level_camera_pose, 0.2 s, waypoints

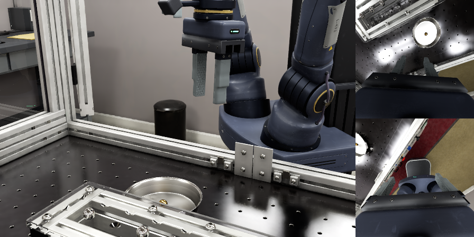R -18 83 1072, 0 100 0, -27 0 96, 110. L 51 186 659, -4 100 -4, -52 1 85, 49. Camera 432, 0 33 94, 100 1 0
R496521518500600500473500596110 L513546415496600496448501585049

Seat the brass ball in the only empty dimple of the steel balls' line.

L504557416494600493437502577034
